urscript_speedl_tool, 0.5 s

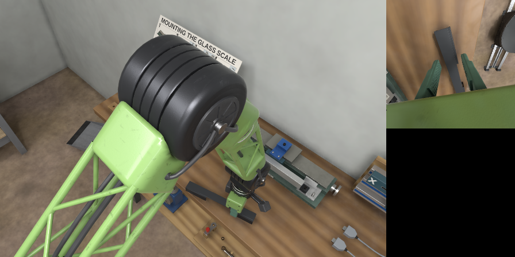R 142 938 424, 0 100 0, -49 0 -87, 46. Base. Camera 1851, 0 78 62, 100 0 0

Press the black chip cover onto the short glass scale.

speedl(in_tool([-0.007, 0.000, 0.049, 0.00, 0.00, 0.00]), a=5)
rq_move(143)
set_base([0.000, 0.000, 0.000])
